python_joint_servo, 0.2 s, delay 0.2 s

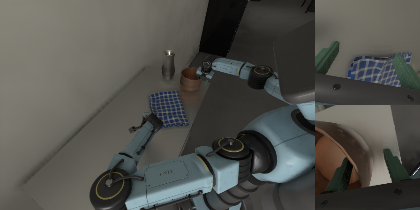R joints 86 -4 -104 24 -91 72 -101, 660 -96 67, 23 -10 -97, -74 -66 -11, 55. L joints 62 94 -81 132 47 -53 -43, 384 417 90, 57 7 -82, 81 -15 56, 94. Torso joints 344. Camera -74 482 743, 65 -20 -73, -30 -96 -1
right.servo_j([1.498, -0.074, -1.817, 0.418, -1.586, 1.255, -1.755])
right.gripper.move(0.055)
left.servo_j([1.088, 1.647, -1.420, 2.309, 0.818, -0.930, -0.756])
left.gripper.move(0.094)
torso.move(0.344)

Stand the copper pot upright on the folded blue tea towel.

right.servo_j([1.509, -0.073, -1.832, 0.419, -1.567, 1.259, -1.756])
left.servo_j([1.072, 1.652, -1.386, 2.314, 0.838, -0.939, -0.767])
torso.move(0.336)
